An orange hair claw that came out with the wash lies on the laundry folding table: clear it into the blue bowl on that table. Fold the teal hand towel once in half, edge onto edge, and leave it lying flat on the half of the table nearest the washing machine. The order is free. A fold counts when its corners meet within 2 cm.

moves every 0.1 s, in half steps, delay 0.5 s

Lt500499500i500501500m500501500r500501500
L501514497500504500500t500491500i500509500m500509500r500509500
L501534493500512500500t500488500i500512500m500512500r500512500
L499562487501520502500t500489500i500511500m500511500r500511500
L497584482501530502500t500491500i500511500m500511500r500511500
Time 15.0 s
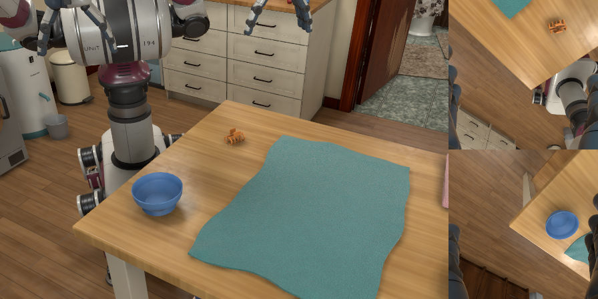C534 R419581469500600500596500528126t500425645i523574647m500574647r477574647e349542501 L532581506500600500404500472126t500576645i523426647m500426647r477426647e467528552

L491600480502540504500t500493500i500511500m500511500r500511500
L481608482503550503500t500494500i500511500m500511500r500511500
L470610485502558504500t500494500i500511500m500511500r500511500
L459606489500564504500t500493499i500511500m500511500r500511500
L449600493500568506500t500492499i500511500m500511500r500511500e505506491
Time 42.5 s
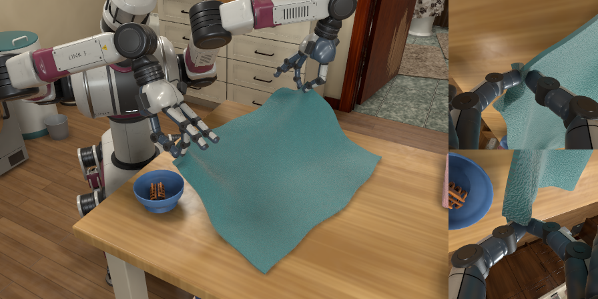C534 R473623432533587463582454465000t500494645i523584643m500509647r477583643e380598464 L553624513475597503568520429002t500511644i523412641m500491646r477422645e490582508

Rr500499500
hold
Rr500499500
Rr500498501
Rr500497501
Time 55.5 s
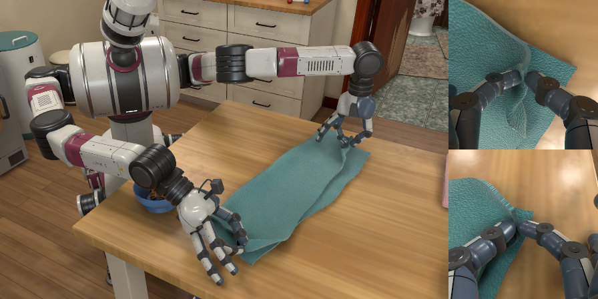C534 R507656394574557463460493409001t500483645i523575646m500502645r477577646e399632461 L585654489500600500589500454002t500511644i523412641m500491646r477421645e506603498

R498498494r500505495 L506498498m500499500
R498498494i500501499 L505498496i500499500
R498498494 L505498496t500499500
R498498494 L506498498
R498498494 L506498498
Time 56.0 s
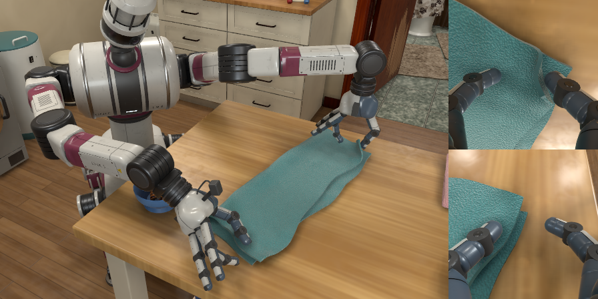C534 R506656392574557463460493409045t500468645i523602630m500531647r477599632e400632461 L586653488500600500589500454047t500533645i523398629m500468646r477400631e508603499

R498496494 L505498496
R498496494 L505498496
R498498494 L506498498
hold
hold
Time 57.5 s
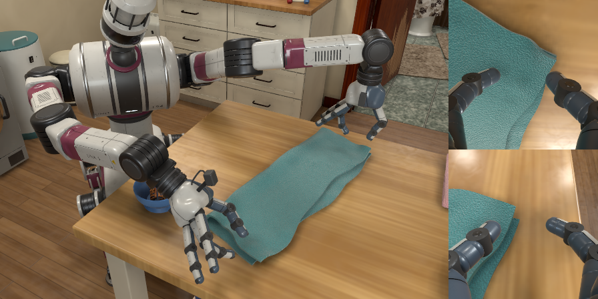C534 R503647391574557463460493409045t500468645i523601630m500531647r477602629e400629462 L588644487500600500589500454046t500532645i523397629m500469646r477397629e511601501

R479454513 L493448505
R490476506 L497474503
hold
L500500500
R500500500
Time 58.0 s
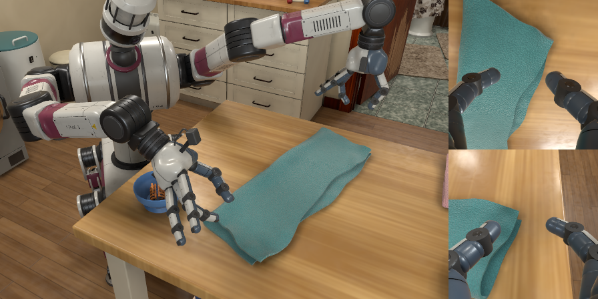C534 R496628396573557463459493409045t500468645i523601630m500531647r477602629e390619459 L585622490501600500589500454046t500532645i523397629m500469646r477397629e512591508

hold
hold
R506520510505508507500t500504500m500496500e508504503
R514542522509516511500t500505499i500501499m500494499r500500501
R521560535513524516500t500514496i500499501m500480494r500498502
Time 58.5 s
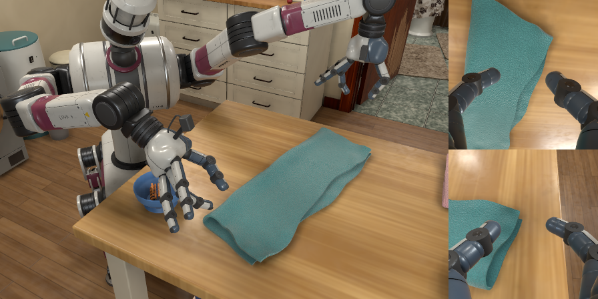C534 R494624397573557463460493409045t500468645i523601630m500531647r477602629e387616459 L585617490500600500589500454046t500532645i523397629m500469646r477397629e513588510

R523570540514530518500t500505499i500501499m500494499r500499501
R525576544513534521500t500499500i500502498m500503501r500501500
R524576542510534520500r500501499e552502521
R520568533508528514500e546512517
R515562520506520510500t500498501i500503497e536518513
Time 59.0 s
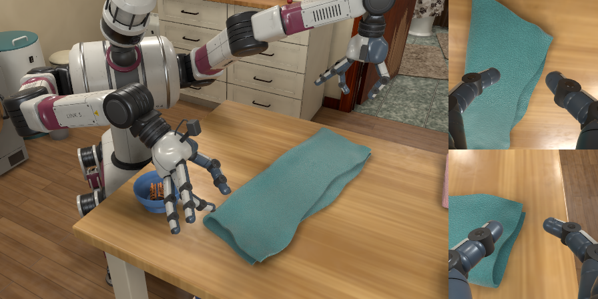C534 R496629400568562460453495412037t500471645i523601631m500526646r477603629e389616460 L585617490500600500589500454046t500532645i523397629m500469646r477397629e513588511

R509548507502512506500r500503497
R507538501r500504496
R506528498r500504496
R503526497
R503516497
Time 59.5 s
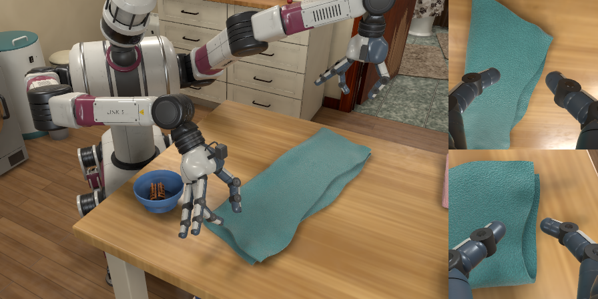C534 R501648409545575452432494427034t500473644i523600631m500525646r477600632e399616464 L585617490500600500589500454046t500532645i523397629m500469646r477397629e513588511

hold
hold
hold
Rt500505500i500502498m500496500
hold
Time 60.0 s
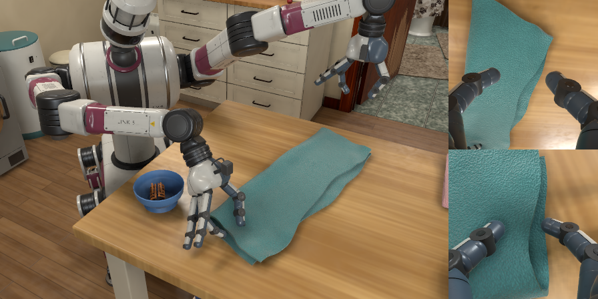C534 R502657409542576451429494430036t500472645i523601631m500526646r477599632e403620465 L585617490500600500589500454046t500532645i523397629m500469646r477397629e513588511

Rt500505500
Rt500505500m500496501
Rt500505500m500496501
Rt500505500m500496500
Rt500505500m500494500
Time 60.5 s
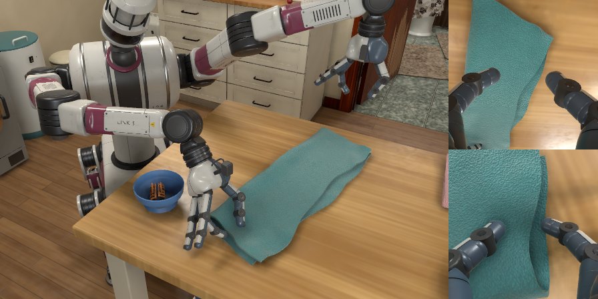C534 R502657410543576451429494430033t500473645i523600631m500524646r477599633e403620465 L585617490500600500589500454046t500532645i523397629m500469646r477397629e513588510

Rt500506500m500494500
Rt500506500m500495500
Rt500506500m500494500
Rt500507499m500493499
R499504498501500502500t500501499m500493499
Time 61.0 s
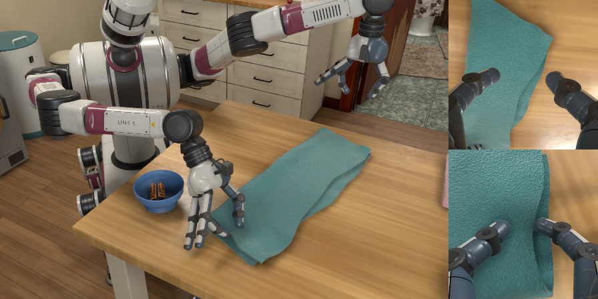C534 R502657410543576451429494430023t500478645i523600632m500519647r477599633e403620465 L585617490500600500589500454046t500532645i523397629m500469646r477397629e513588511

Rt500501499m500492499
Rm500492499
Rm500492498
Rt500513495i500501499m500481491r500502498
Rt500523490i500499501m500467480r500499500
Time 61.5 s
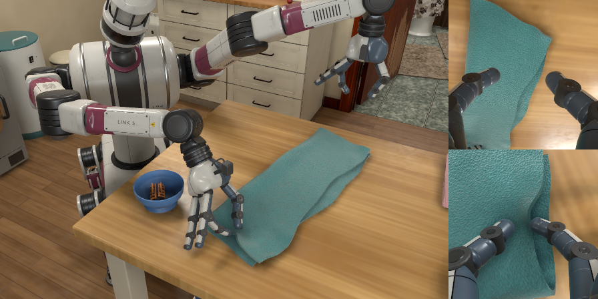C534 R502657410543576451429494430014t500482646i523600632m500514648r477599633e403620465 L585617491500600500589500454046t500532645i523397629m500469646r477397629e513588511

Rt500530484i500496504m500460470r500497503
Rt500524487i500494505m500469476r500496503
Ri500493505r500496503
Ri500494505r500496503
Ri500495503r500495503
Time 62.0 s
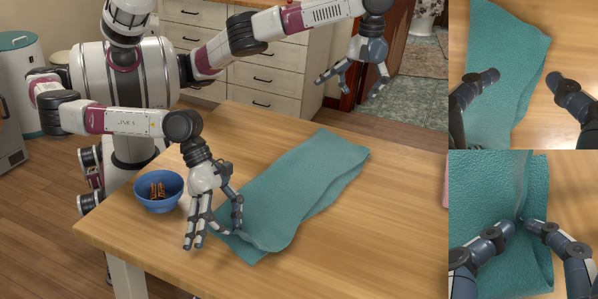C534 R502657409542576451429494430000t500488643i523599633m500500643r477597634e403620465 L585617490500600500589500454046t500532645i523397629m500469646r477397629e513588510

R500500500i500496502r500497502
Ri500499501r500498501
Rr500497502
hold
Rr500497502
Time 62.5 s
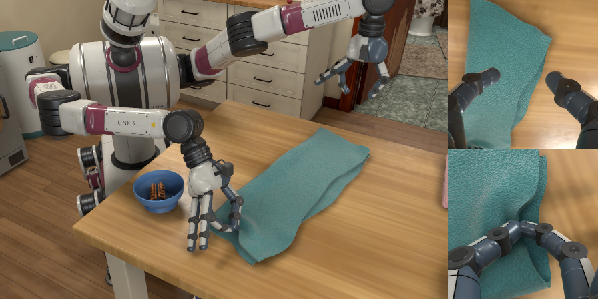C534 R502657409542576451429494430000t500490642i523592638m500501643r477592638e403620465 L585617490500600500589500454046t500532645i523397629m500469646r477397629e513588511

hold
Ri500501499
hold
hold
hold
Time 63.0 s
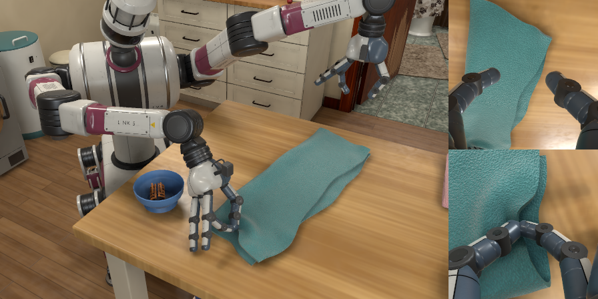C534 R502657409542576451429494430000t500490642i523587641m500501643r477587641e403620465 L585617490500600500589500454046t500532645i523397629m500469646r477397629e513588511

R500500500r500501499
hold
Rr500499500
Rr500498501
Rr500496502
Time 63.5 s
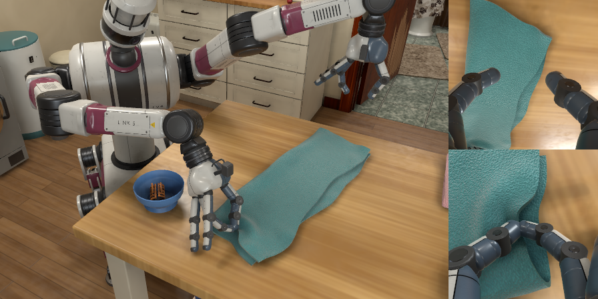C534 R502657409542576451429494430000t500490642i523584643m500501643r477585642e403620465 L585617490500600500589500454046t500532645i523397629m500469646r477397629e513588511

R500500500r500496502
R496494502
R492488501r500497501
R488490503
R484494503r500498501
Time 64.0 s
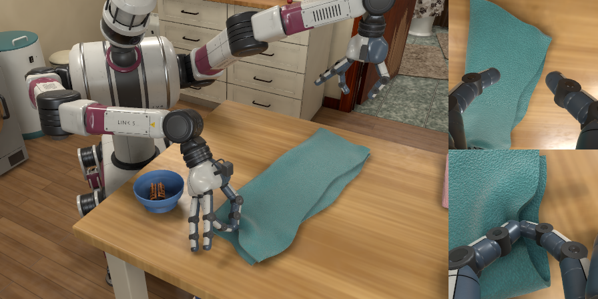C534 R502657409542576451429494430000t500490642i523584643m500501643r477584642e403620465 L585617490500600500589500454046t500532645i523397629m500469646r477397629e513588511

R484498503t500498502i500518486m500502503r500523485
R486500504t500499502m500501503
R491500504t500501502m500503502
Rt500503501
Rt500505500
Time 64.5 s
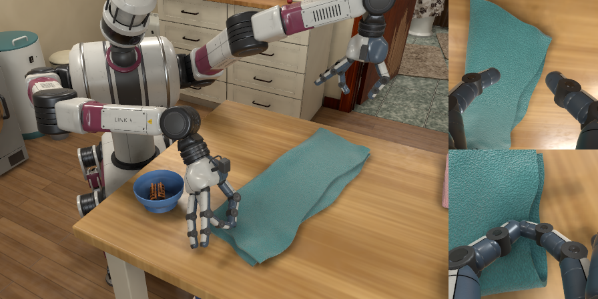C534 R500655410542576451429494430000t500490643i523584643m500501643r477579645e401618464 L585617490500600500589500454046t500532645i523397629m500469646r477397629e513588511

Rt500506500r500501499
Rt500508496i500504496m500488494r500499500
Rt500508496i500498502m500486494r500493505
R500494500t500504497m500491496r500494505
R500478500t500496499i500501499m500502499r500498502
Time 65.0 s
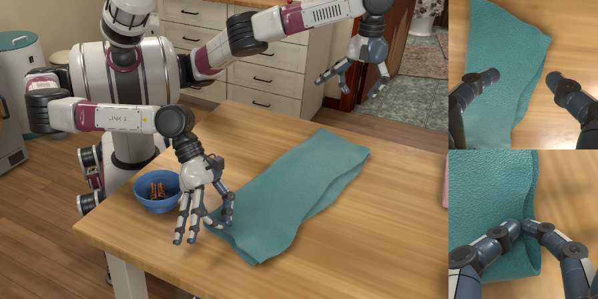C534 R498655411542576451429494430000t500489645i523597634m500505647r477602630e398617463 L585617490500600500589500454046t500532645i523397629m500469646r477397629e513588511

R500462500t500483500i500504496m500518500r500504497
R498450501t500479500i500506495m500526500r500506495
R496442500t500480500i500506495m500523501
R490432496t500488500
R485426495e498474510
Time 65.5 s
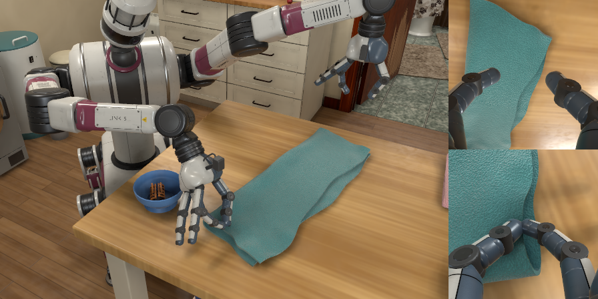C534 R498654411542576451429494430000t500491645i523596635m500504646r477597634e398617463 L585617490500600500589500454046t500532645i523397629m500469646r477397629e513588511

R481422495m500502500
R481428495
R486438497
R488458498
R495480498
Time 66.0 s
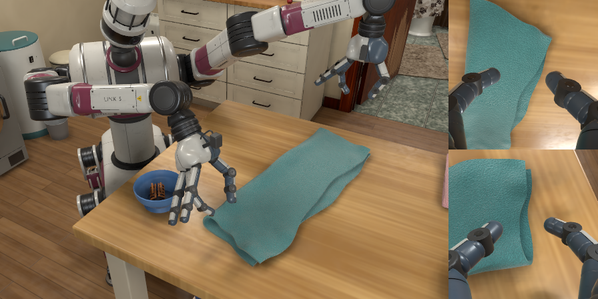C534 R496637410542576451429494429043t500469645i523603629m500530647r477602629e398609466 L585617490500600500589500454046t500532645i523397629m500469646r477397629e513588511

hold
hold
hold
hold
R500500500
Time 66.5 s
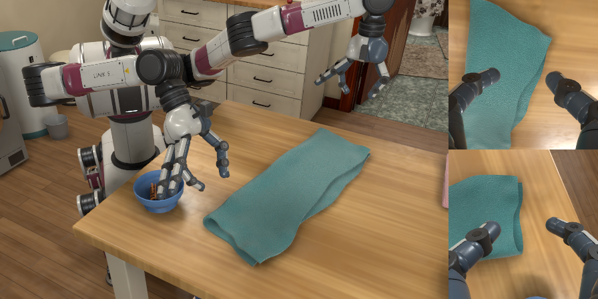C534 R492624410542576451429494429045t500468645i523603629m500531647r477603629e398604468 L585617490500600500589500454046t500532645i523397629m500469646r477397629e513588511

hold
hold
hold
hold
hold
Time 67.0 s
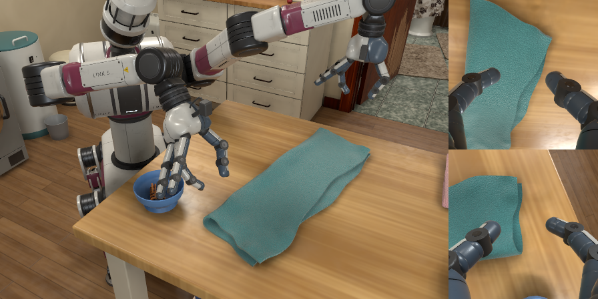C534 R492624409542576451429494429045t500468645i523603629m500531647r477603629e398603468 L585617490500600500589500454046t500532645i523397629m500469646r477397629e513588511

hold
hold
hold
hold
hold
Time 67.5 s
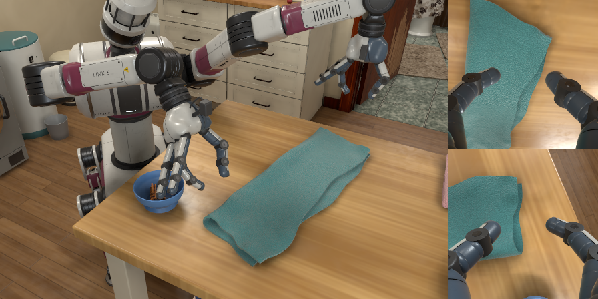C534 R492624409542576451429494429045t500468645i523603629m500531647r477603629e398603468 L585617490500600500589500454046t500532645i523397629m500469646r477397629e513588511

hold
hold
hold
hold
hold
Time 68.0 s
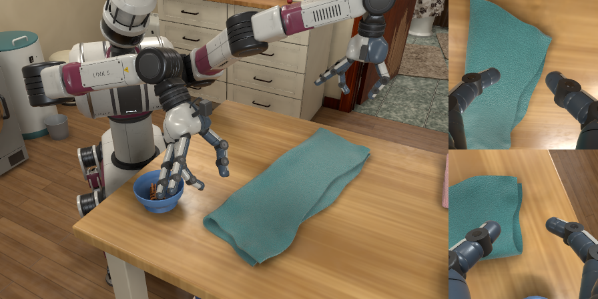C534 R492624409542576451429494429045t500468645i523603629m500531647r477603629e398603468 L585617490500600500589500454046t500532645i523397629m500469646r477397629e513588511

done
